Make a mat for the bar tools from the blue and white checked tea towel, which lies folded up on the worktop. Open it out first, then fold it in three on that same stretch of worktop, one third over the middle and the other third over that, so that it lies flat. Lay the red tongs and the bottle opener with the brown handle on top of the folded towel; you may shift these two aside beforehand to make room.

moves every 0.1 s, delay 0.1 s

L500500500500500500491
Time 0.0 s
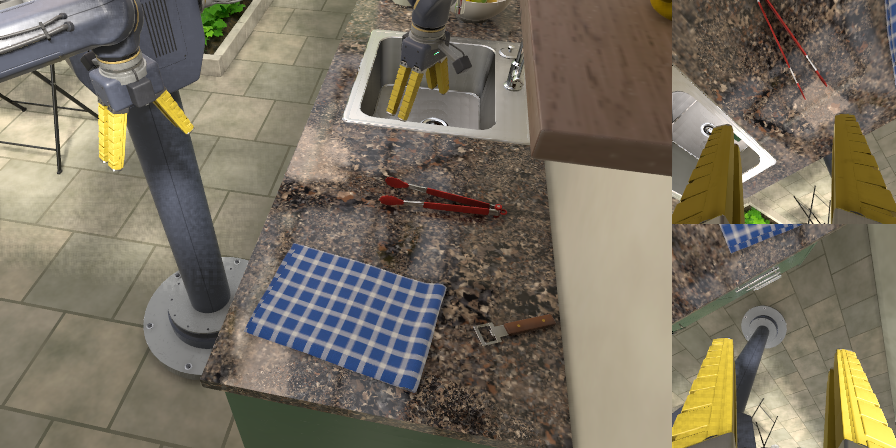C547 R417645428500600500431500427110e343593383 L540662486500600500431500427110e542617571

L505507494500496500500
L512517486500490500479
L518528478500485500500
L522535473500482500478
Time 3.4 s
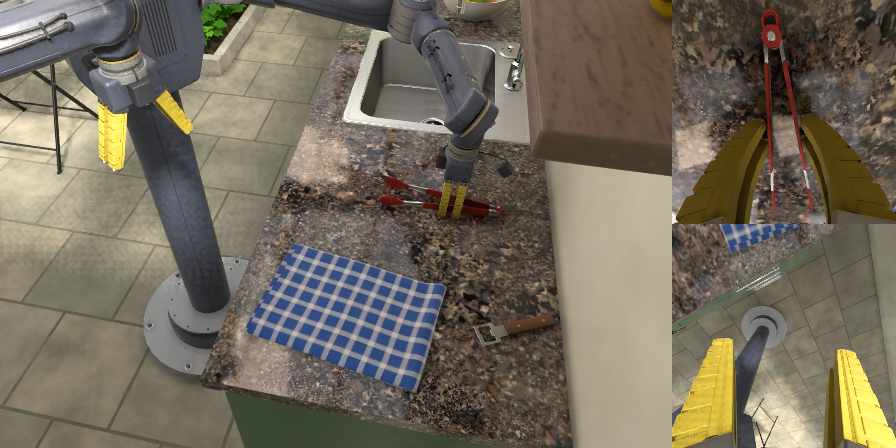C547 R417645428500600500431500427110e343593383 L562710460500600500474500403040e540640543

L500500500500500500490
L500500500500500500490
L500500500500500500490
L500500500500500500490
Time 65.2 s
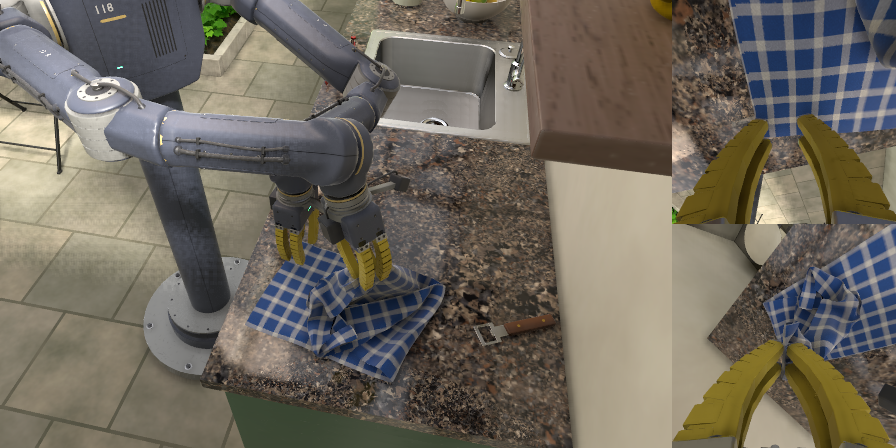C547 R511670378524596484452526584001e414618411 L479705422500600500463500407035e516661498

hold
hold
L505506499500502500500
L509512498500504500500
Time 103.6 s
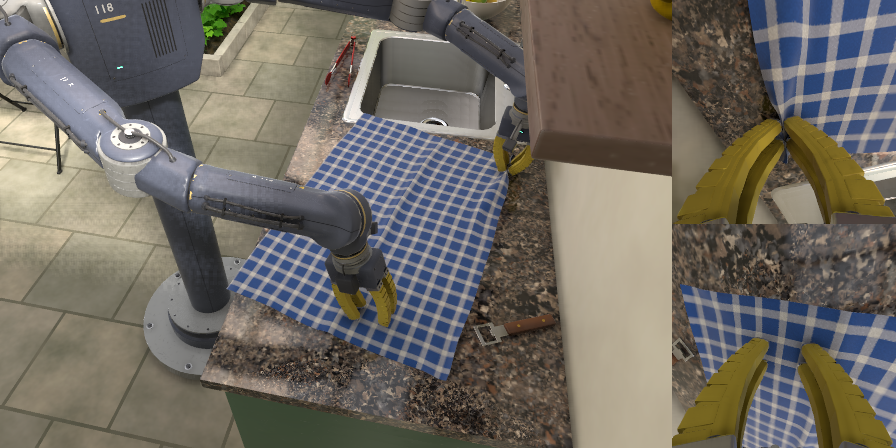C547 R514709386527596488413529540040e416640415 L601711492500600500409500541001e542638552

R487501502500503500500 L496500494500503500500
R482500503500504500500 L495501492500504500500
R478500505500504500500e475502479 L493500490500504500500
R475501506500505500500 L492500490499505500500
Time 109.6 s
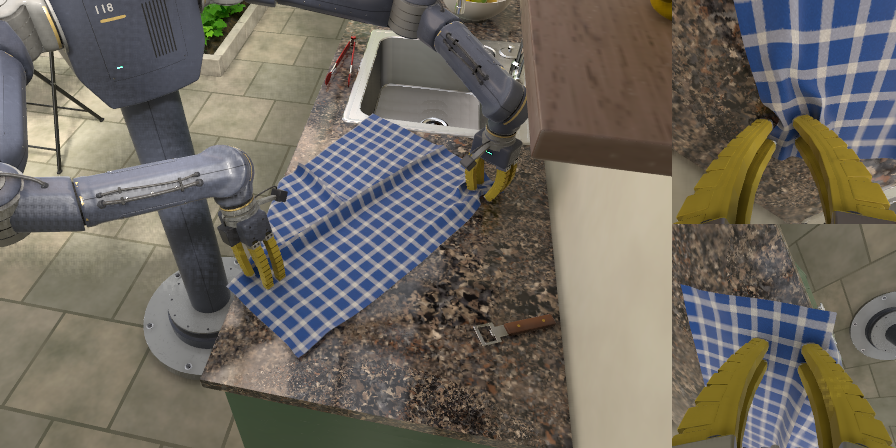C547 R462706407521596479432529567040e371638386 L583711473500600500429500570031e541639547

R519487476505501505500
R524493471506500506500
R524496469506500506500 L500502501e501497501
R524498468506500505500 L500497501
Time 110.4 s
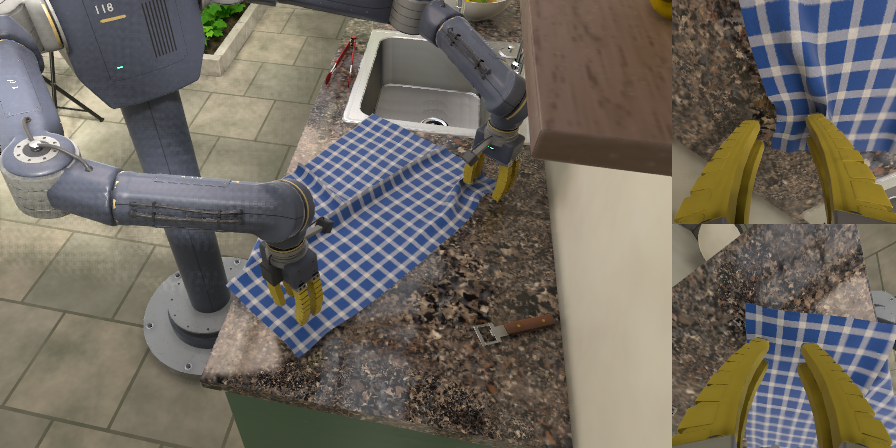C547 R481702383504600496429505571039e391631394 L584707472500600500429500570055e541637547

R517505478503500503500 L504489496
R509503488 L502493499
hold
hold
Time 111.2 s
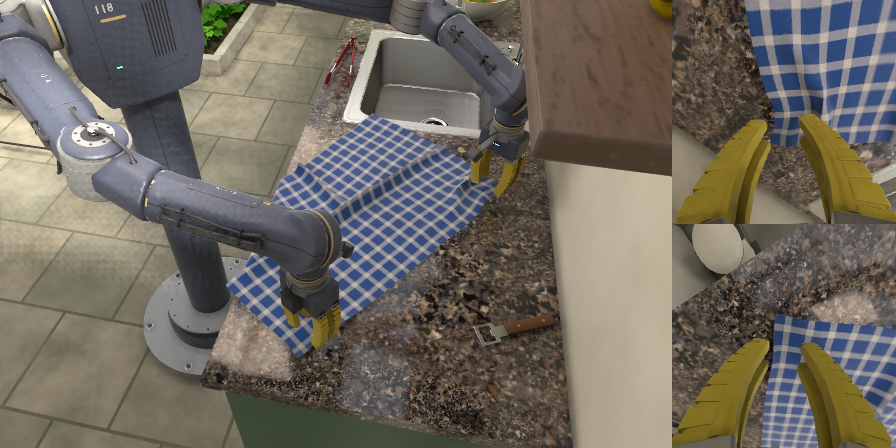C547 R487705375500600500429500571039e406633404 L585706471500600500433500574038e541635544

R500516497 L500516499499506500500
R500511498 L500511500
R500508500 L500508501500501500500
R500504500 L500504500
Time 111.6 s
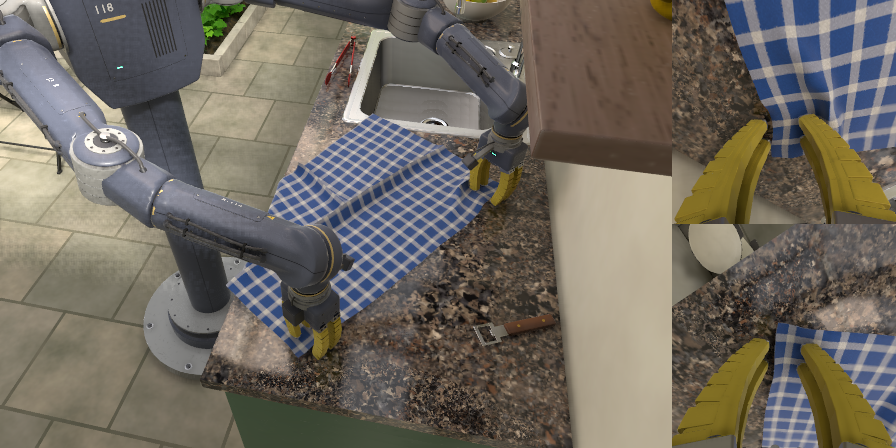C547 R487711374500600500429500571039e408637407 L586711471500600500438500578038e540639543

L500504500
hold
hold
hold
R500504500500500500461 L500503500500500500461
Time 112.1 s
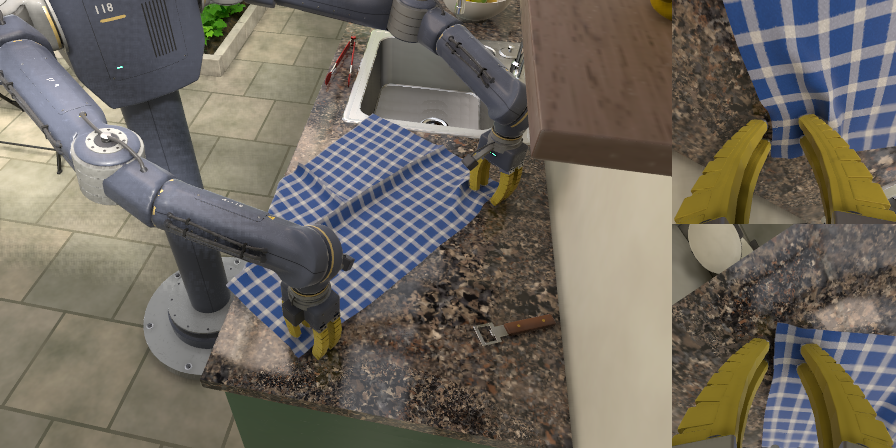C547 R487711374500600500429500571038e409637407 L586711471500600500438500579038e540640543

hold
hold
hold
hold
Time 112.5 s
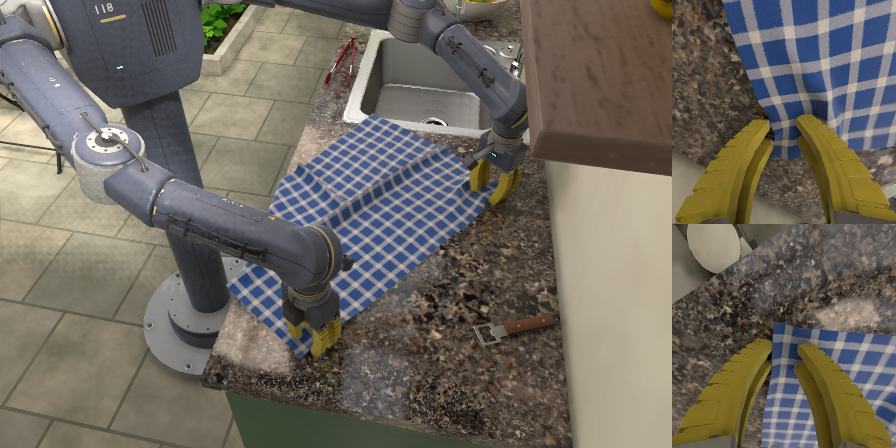C547 R487712374500600501429499571025e409637407 L585711471499600501438499579026e540640542

hold
hold
hold
hold
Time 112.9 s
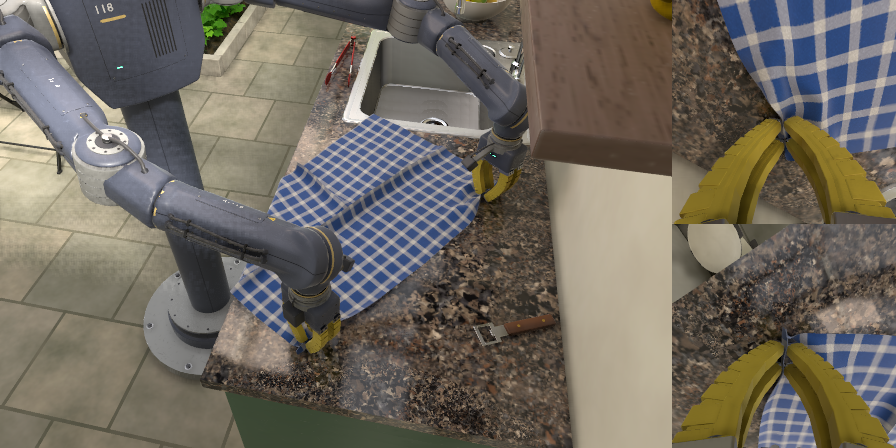C547 R487712374500600500429500571001e409638407 L585712471500600500438500579001e540640543

hold
hold
hold
hold
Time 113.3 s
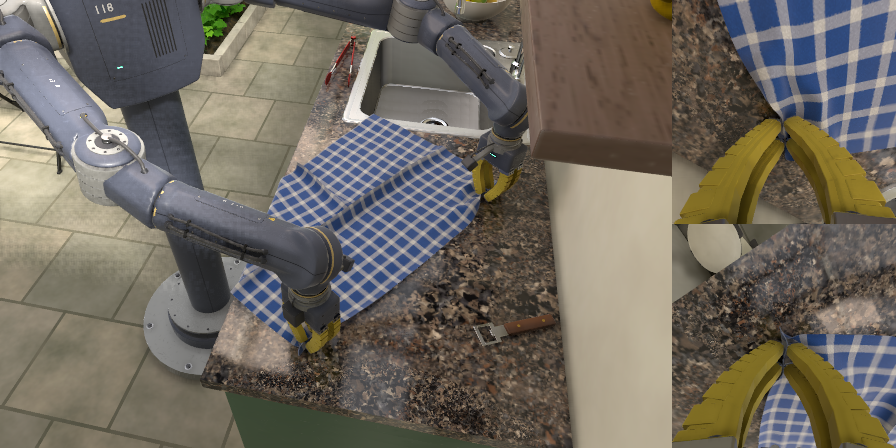C547 R487712374500600500429500571000e409638407 L586712471500600500438500579001e540640543

hold
hold
R505495498498499499500 L502495502499499498500
R511489496497498497500 L505489505498497496500
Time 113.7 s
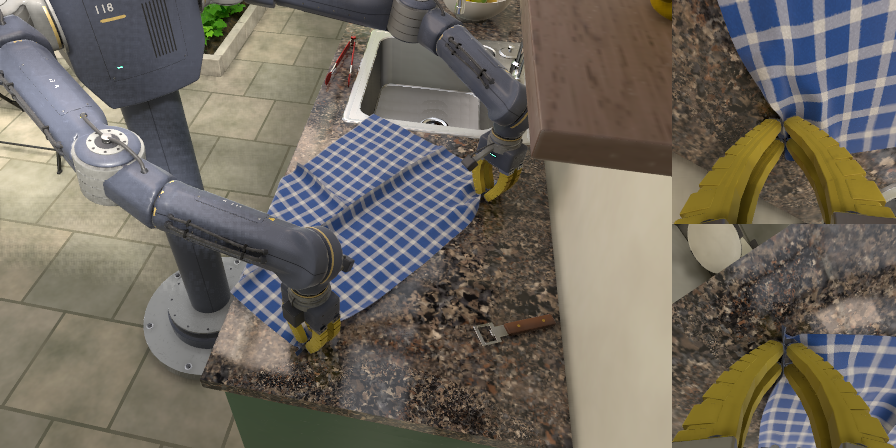C547 R487712374500600500429500571000e409638407 L586712471500600500438500578001e540640543

R515483495496497495500 L507484508497496495500
R517481493496497494500 L507482508497495495500
R518481493495497494500 L507481508496495494500
R520481493494496493500 L507480508496494494500
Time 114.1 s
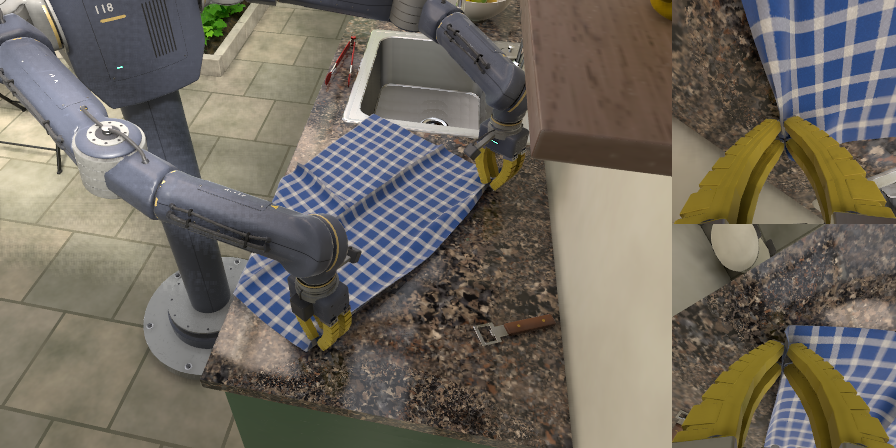C547 R493705371507600495427509567000e410635408 L588705474508600496433508574001e542637550

R522479493493496491500 L507479510496494495500
R525479492492496490500 L507478509496494495500
R527477491491495489500 L507478510496493494500
R529476492491494489500 L507477510496493494500e501487520
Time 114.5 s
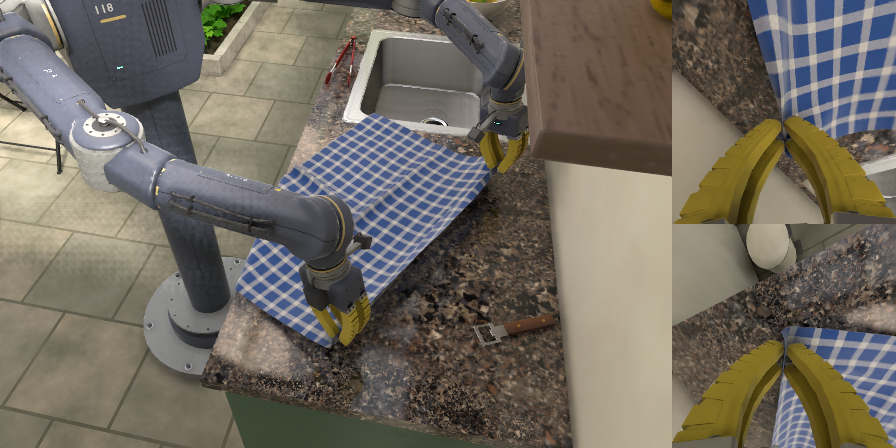C547 R503696368521597485425526561001e411631408 L591696478517598491428518567001e543633559

R529476491490495489500 L506478510495493495500
R529477491490495489500 L506478510495493495500
R528476491489495488500 L505477510495493495500
R527475492489495489500 L504476509495493495500
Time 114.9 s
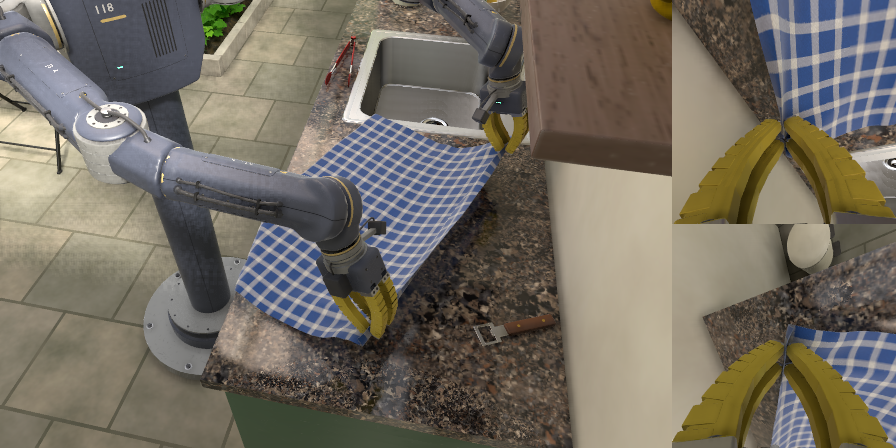C547 R516686365537589474426545550000e413628410 L594686482527596487424529557001e543628568

R525476494490495490500e503500502 L504476510495494495500
R525476495491495490500 L504477510495494495500
R522476494491496491500 L502476508495494496500
R520475495491497491500 L501475507495494496500
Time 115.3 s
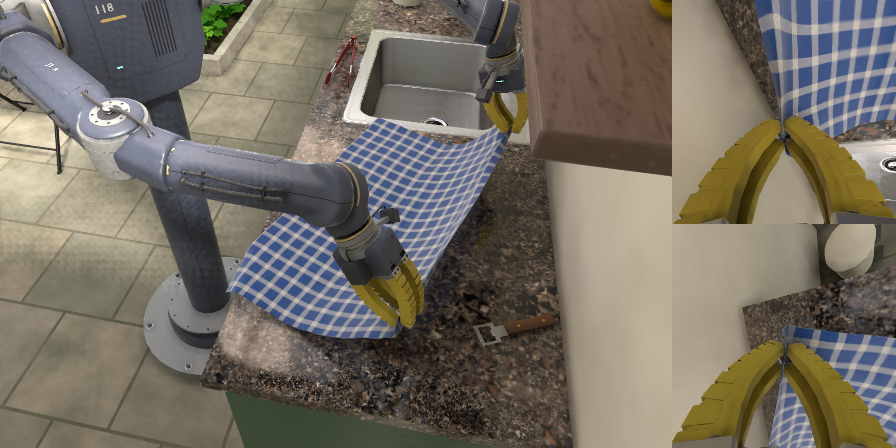C547 R526675363552579466431562537001e414627411 L595675486535592483421539547001e542625576

R518478496492497492500 L501478507496495497500
R515483496493497494500 L501483506497495498500
R509490498 L501491503
L500497501
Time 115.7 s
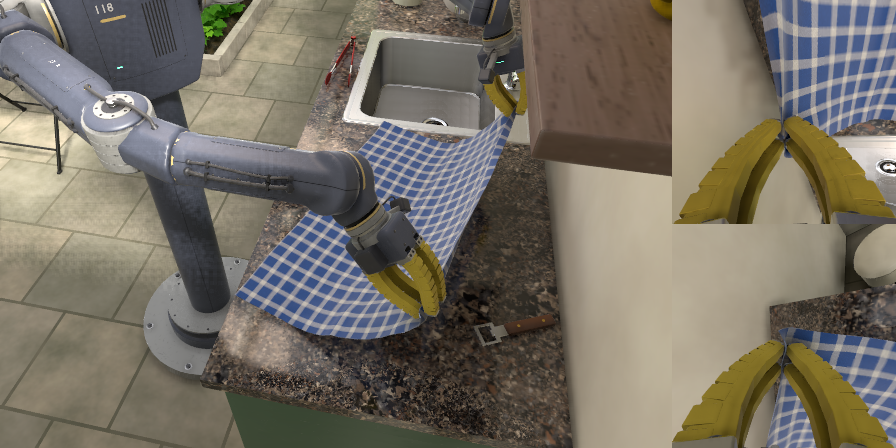C547 R533666361560569460436572527001e416626413 L595667489540589480420545539001e541623581

R500501498500500499500 L500500500500500500500
hold
hold
hold
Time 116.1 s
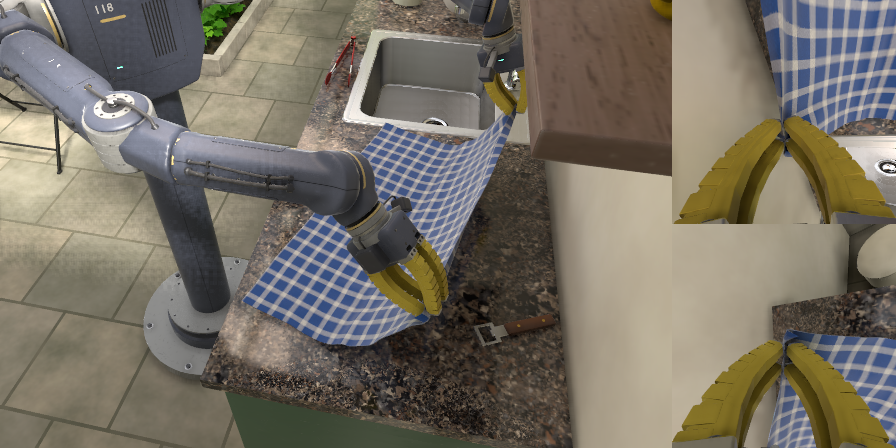C547 R534666361561569460436572527001e416626413 L595666489540589480420545539001e541623581

hold
hold
R500500500
hold
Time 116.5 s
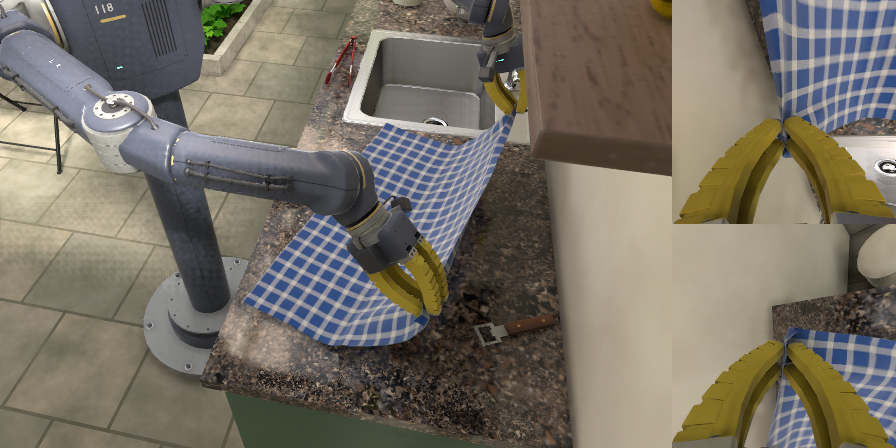C547 R534666361561569461436572527001e416626413 L595666489540589480420545539001e541623581

hold
hold
L500499499
hold
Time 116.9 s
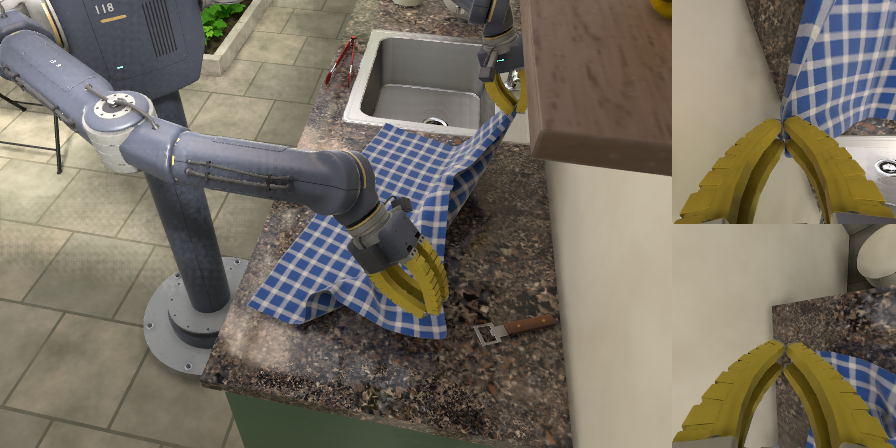C547 R534666361561569460436572527000e416626413 L595666489540589480420545539001e541623581

L500500499
hold
hold
hold
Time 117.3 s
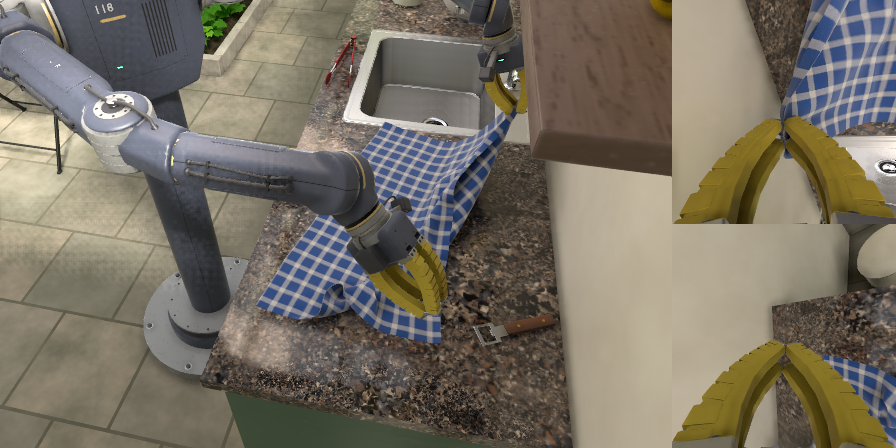C547 R534666361561569460436572527000e416626413 L595666489540589480420545539001e541623581

hold
hold
hold
hold
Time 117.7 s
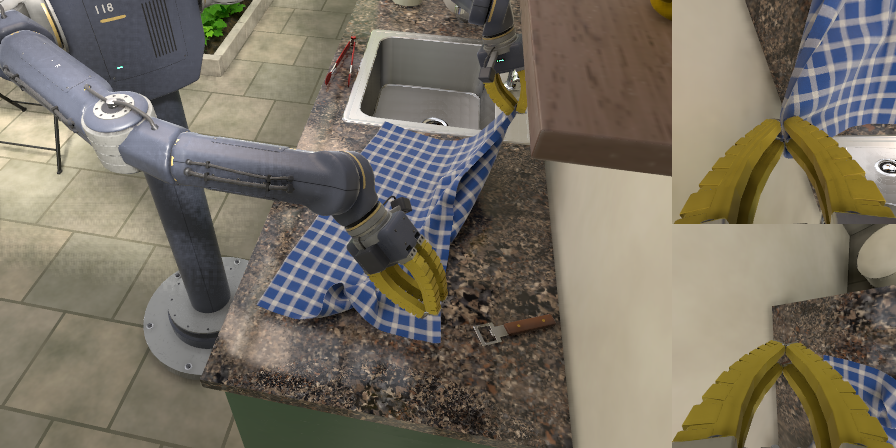C547 R534666361561569460436572527000e416626413 L595666489540589480420545539001e541623581

hold
hold
hold
hold
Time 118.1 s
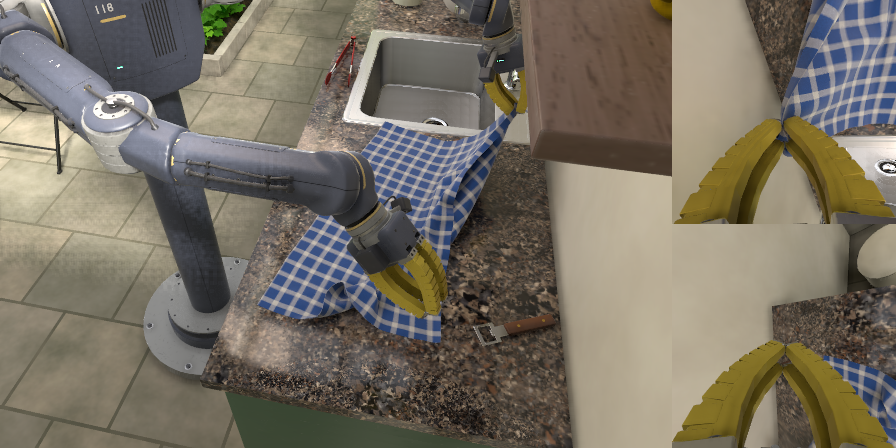C547 R534666361561569460436572527000e416626413 L595666489540589480420545539001e541623581

hold
hold
hold
hold
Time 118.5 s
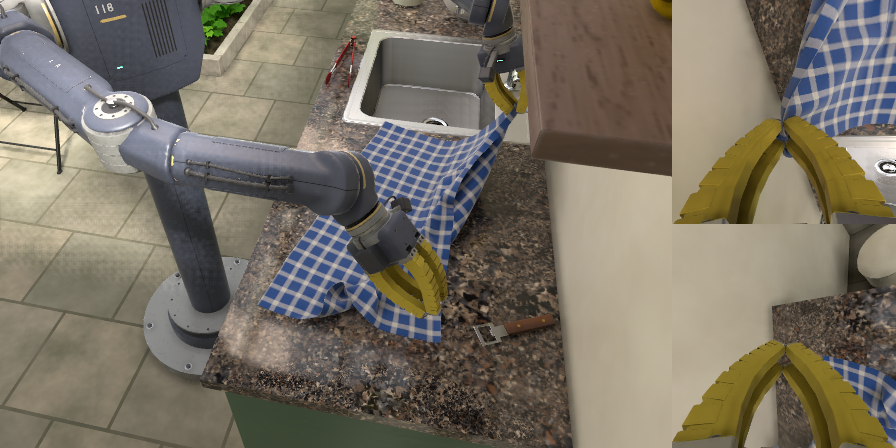C547 R534666361561569460436572527000e416626413 L595666489540589480420545539001e541623581

hold
hold
hold
hold
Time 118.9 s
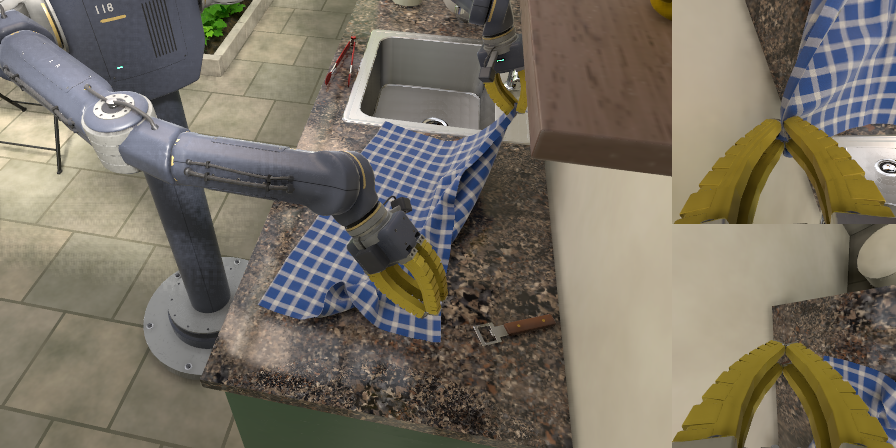C547 R534666361561569460436572527000e416626413 L595666489540589480420545539001e541623581

hold
hold
hold
hold
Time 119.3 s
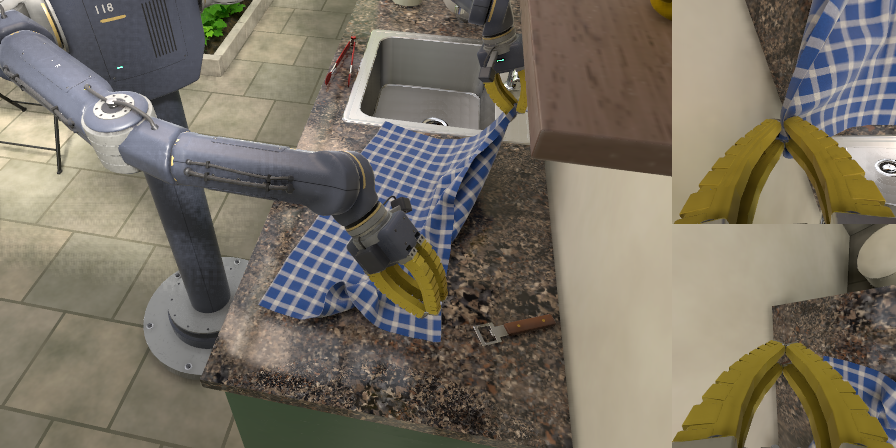C547 R534666361561569460436572527000e416626413 L595666489540589480420545539001e541623581

hold
hold
hold
hold
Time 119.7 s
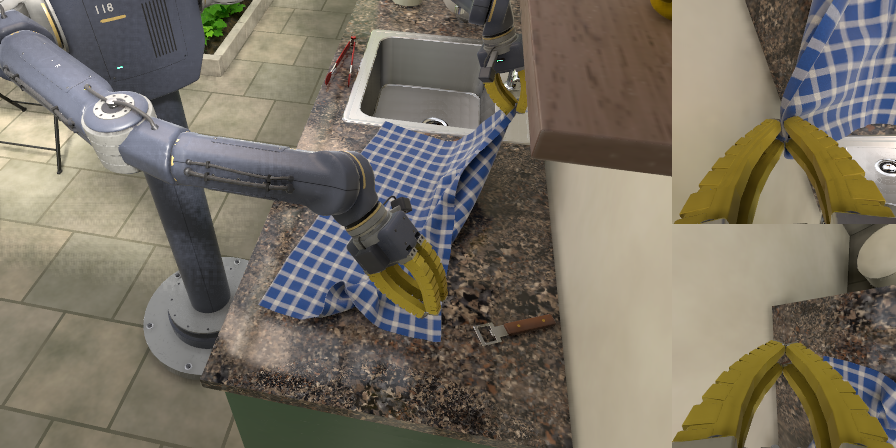C547 R534666361561569460436572527000e416626413 L595666489540589480420545539001e541623581

hold
hold
hold
hold
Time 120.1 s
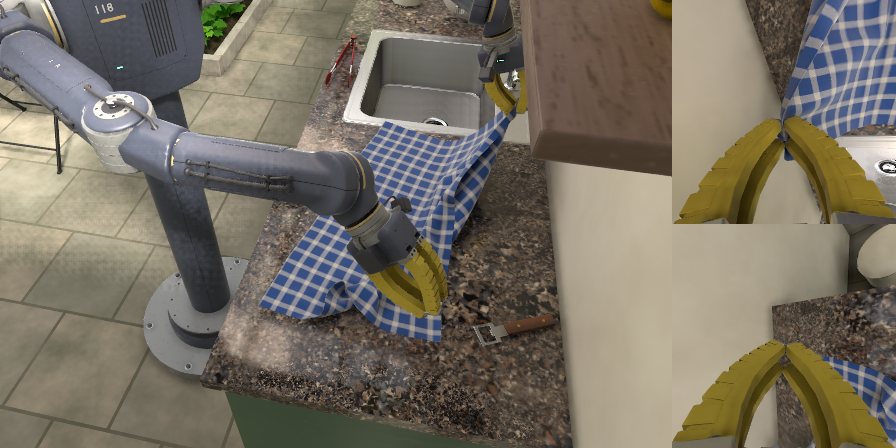C547 R534666361561569460436572527000e416626413 L595666489540589480420545539001e541623581

hold
hold
hold
hold
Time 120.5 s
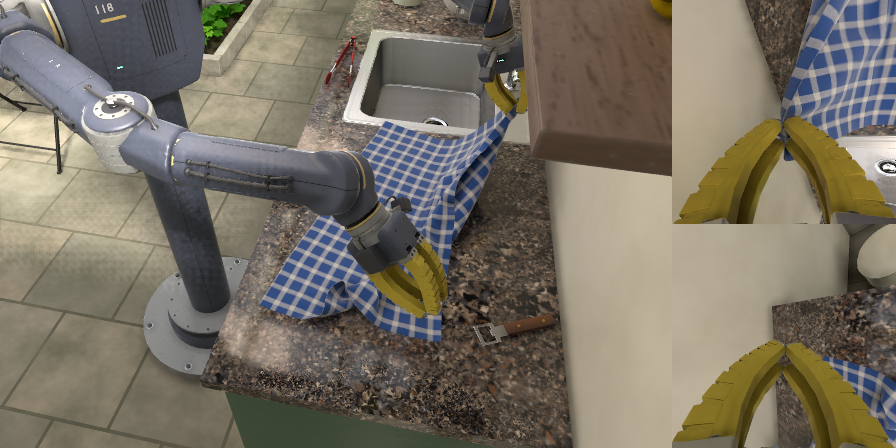C547 R534666361561569460436572527000e416626413 L595666489540589480420545539001e541623581

hold
hold
hold
hold
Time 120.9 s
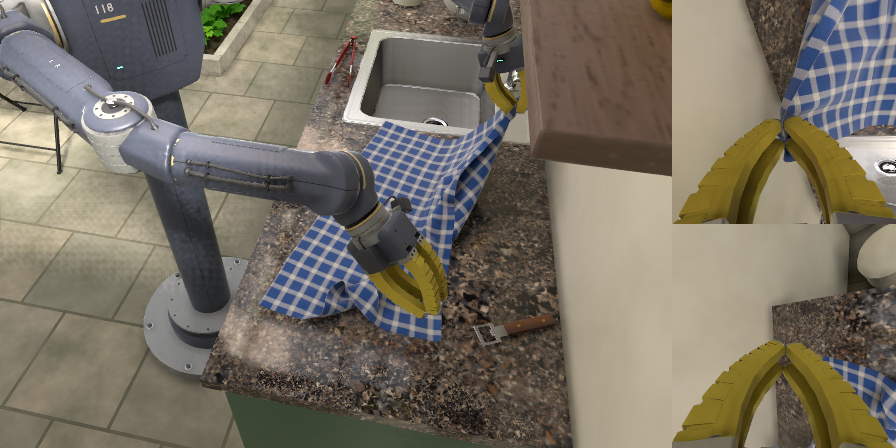C547 R534666361561569460436572527000e416626413 L595666489540589480420545539001e541623581

R502507504507507495510
R504514509515515489523
R505520512521520485500
R506523513524523483537
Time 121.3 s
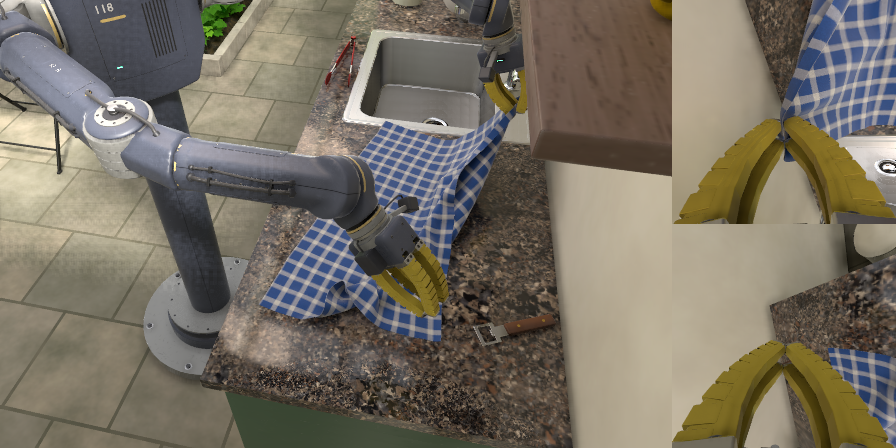C547 R535670364563568462449573546000e416628413 L595666489540589480420545539001e541623581

R506526514525524482500
R506527514526524482529
R506528514527524483500
R506530514527524483500
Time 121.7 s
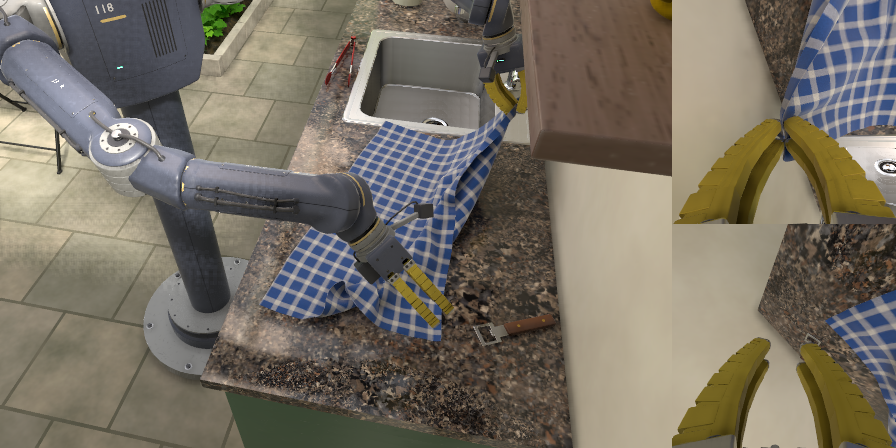C547 R537681370566566464490555583041e415638413 L595666489540589480420545539001e541623581

R507533515527523483500
R506535513526522484500
R505532512524520486500e501524511
R504526510520517488500e501517508
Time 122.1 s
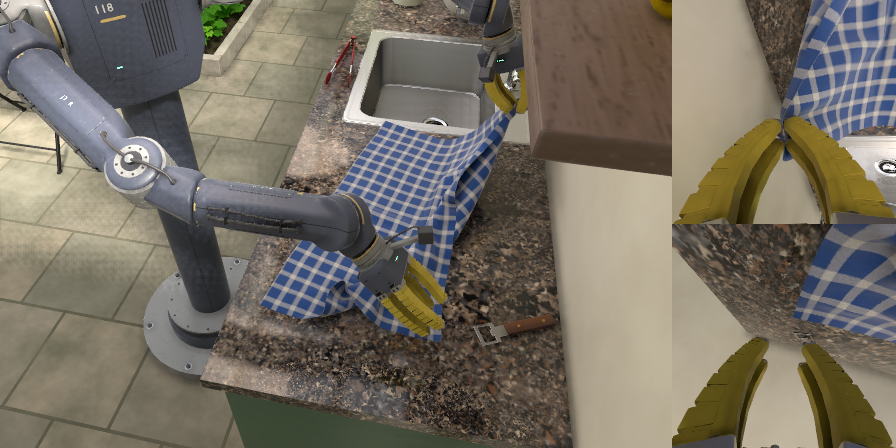C547 R540695376570564467530516594041e415651417 L595666489540589480420545539001e541623581

R502514506511510493500e500509504
Re500503501
hold
R500500499
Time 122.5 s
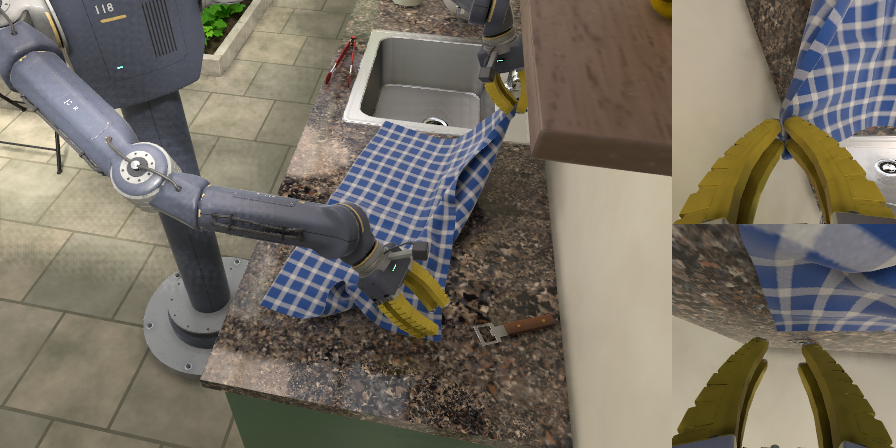C547 R541701378571562467542500591041e416655420 L595666489540589480420545539001e541623581

hold
hold
hold
hold
